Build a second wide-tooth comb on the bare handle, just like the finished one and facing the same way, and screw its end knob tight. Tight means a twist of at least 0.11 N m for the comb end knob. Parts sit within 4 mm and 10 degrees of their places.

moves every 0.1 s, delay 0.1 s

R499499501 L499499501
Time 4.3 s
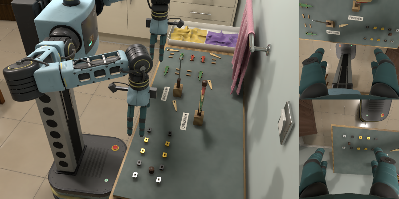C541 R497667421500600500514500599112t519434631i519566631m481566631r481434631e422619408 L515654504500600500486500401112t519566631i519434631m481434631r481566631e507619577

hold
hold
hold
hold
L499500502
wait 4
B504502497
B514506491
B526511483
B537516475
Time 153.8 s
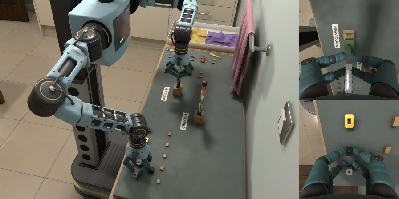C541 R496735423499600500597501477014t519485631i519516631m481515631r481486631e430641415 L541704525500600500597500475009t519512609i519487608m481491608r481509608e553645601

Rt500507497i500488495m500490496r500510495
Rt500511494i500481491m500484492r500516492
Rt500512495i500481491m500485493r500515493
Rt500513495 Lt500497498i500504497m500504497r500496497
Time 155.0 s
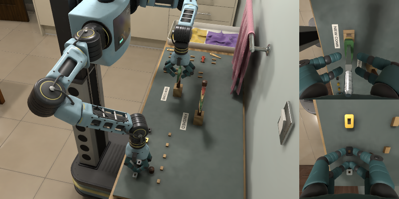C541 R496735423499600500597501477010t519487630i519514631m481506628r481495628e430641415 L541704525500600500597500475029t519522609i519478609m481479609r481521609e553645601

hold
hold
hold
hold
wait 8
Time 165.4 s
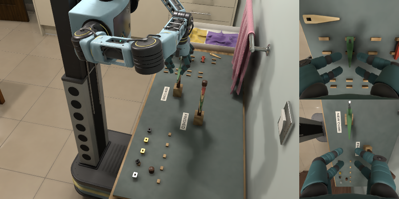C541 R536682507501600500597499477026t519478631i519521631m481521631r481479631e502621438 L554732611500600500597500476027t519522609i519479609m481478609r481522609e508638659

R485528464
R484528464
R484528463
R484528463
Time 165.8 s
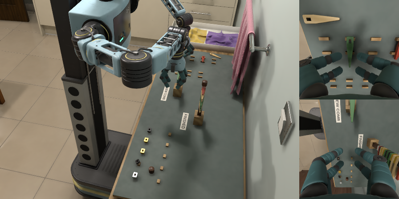C541 R531692494501600500597499477027t519478631i519521631m481521631r481478631e494626428 L554732611500600500597500476027t519522609i519479609m481478609r481522609e508638659

R484528464
R483528465e470509481
R481529468
R478530470499499500500
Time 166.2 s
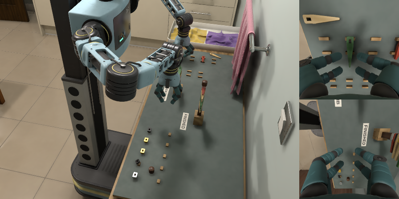C541 R526702482500600500597500477027t519478631i519521631m481521631r481478631e483631420 L554732611500600500597500476027t519522609i519479609m481478609r481522609e508638659

R475532473
R473533475
R471534476
R470534478
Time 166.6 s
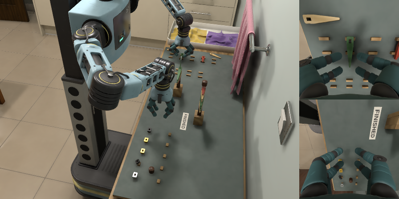C541 R518712473501600500597499478027t519478631i519521631m481521631r481478631e472635415 L554732611500600500597500476027t519522609i519479609m481478609r481522609e508638659

R473531482
R479525488
R485519493
R489514497
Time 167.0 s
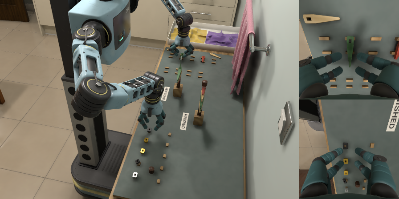C541 R509723466501600500597499478027t519478631i519521631m481521631r481478631e462639413 L554732611500600500597500476027t519522609i519479609m481478609r481522609e508638659

R493508499
hold
hold
hold
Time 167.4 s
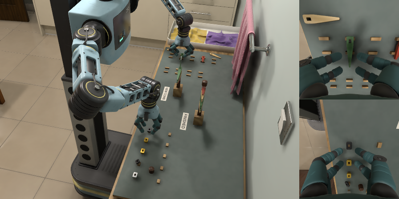C541 R506727466500600500597499478027t519478631i519521631m481521631r481478631e460641413 L554732611500600500597500476027t519522609i519479609m481478609r481522609e508638659

hold
hold
R500500501
hold
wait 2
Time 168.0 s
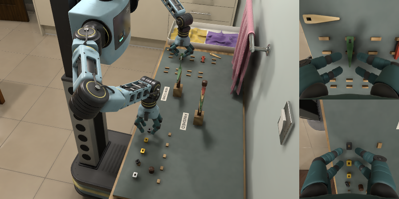C541 R506727466500600499597500478027t519478631i519521631m481521631r481478631e461641413 L554732611500600500597500476027t519522609i519479609m481478609r481522609e508638659

R499504500t500501500i500499500m500498500r500501500
R499508500500501500500t500505499i500493498m500493498r500507498
R499511500t500501500i500498500m500498500r500502500
R499512500i500501500m500501500
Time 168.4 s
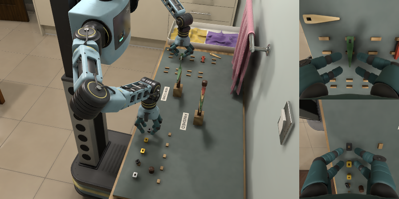C541 R506729466500600499597500477021t519481631i519518631m481518631r481481631e462641413 L554732611500600500597500476027t519522609i519479609m481478609r481522609e508638659

R499512501i500502501
R499512501500501500500m500502500
R499510501r500499500
R500507500
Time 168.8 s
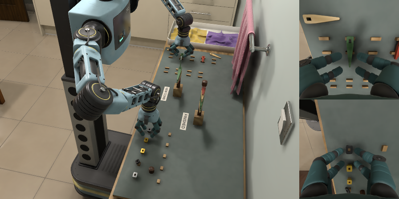C541 R506733466500600499597500476024t519480631i519520631m481520631r481481631e463643414 L554732611500600500597500476027t519522609i519479609m481478609r481522609e508638659

hold
R499502500
hold
hold
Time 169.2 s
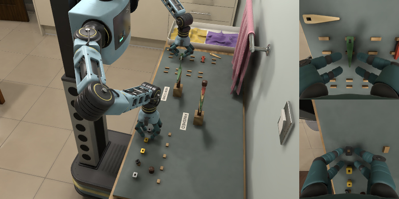C541 R506735466500600499597500476024t519480631i519520631m481520631r481480631e464643414 L554732611500600500597500476027t519522609i519479609m481478609r481522609e508638659

hold
Rt500505500i500494500m500495500r500505500
hold
Rt500505500i500494500r500505500
Rt500505500i500495500m500495500r500505500
Rt500503500i500499500r500505500
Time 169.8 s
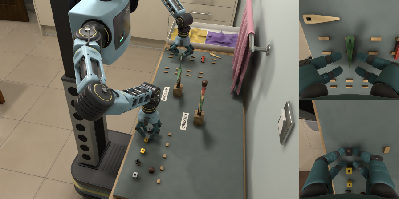C541 R506735466500600499597500476015t519484631i519515631m481516631r481484631e464643414 L554732611500600500597500476027t519522609i519479609m481478609r481522609e508638659

Rt500501500i500497499m500499500r500501500
Rt500506497i500489496m500493497r500507497
Rt500510495i500482492m500487494r500513494
Rt500513494i500479490m500483492r500517492
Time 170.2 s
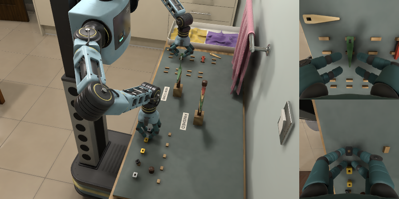C541 R506735466500600499597500476012t519485631i519514632m481512630r481488631e464643414 L554732611500600500597500476027t519522609i519479609m481478609r481522609e508638659

Rm500488494r500512494
Ri500479490
Rt500512495r500510495
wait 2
R499497500
R499495500
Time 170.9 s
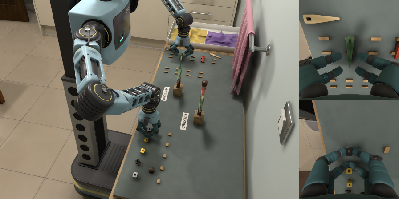C541 R506735466500600499597500476010t519487630i519513631m481506628r481495628e464643414 L554732611500600500597500476027t519522609i519479609m481478609r481522609e508638659

R499492499
R499490499
R499488500
R499487500
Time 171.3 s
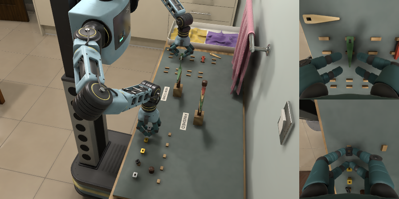C541 R506732466500600499597500476010t519487630i519513631m481506628r481495628e463643413 L554732611500600500597500476027t519522609i519479609m481478609r481522609e508638659

R499490500
hold
hold
hold
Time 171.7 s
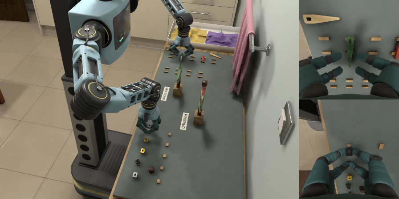C541 R506729466500600499597500476010t519487630i519513631m481506628r481495628e462642413 L554732611500600500597500476027t519522609i519479609m481478609r481522609e508638659

R505493502
R511485505
R519476510e518491503
R524471514
R527468520
